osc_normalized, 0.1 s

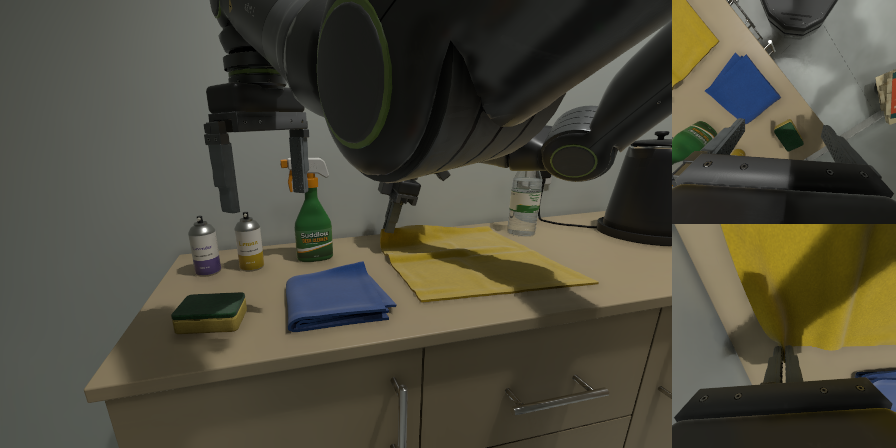R 617 -429 54, 23 9 -97, -67 74 -9, 4. L 598 -43 210, 0 0 -100, 0 100 0, 110. Camera 299 244 286, 55 -79 -29, -83 -56 -4

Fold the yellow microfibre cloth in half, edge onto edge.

[-0.079, 0.090, 0.072, -0.074, -0.028, -0.010, 0.90, 0.000, 0.000, 0.000, 0.000, 0.000, 0.000, -1.00]
